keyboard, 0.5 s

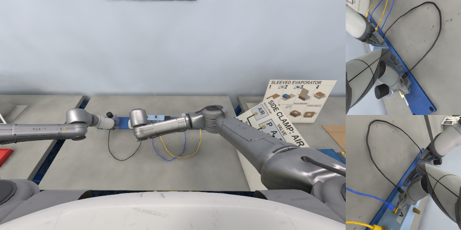R -194 648 386, 31 84 44, -95 32 6, 15, tips 16 29 122, 18 73 123, 7 47 77, -11 44 69. L -409 658 391, -30 84 44, -95 -32 -4, 14, tips 16 -29 122, 17 -73 124, 7 -46 78, -11 -44 69. Base. Head 0 53. Camera 713, 0 80 60, 100 0 0

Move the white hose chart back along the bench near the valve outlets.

R> d59 r55 w8 k1 e7 j6 x1 middle 0 -1 2 L> d8 r19 s7 z8 thumb -1 7 0 index -1 -7 0
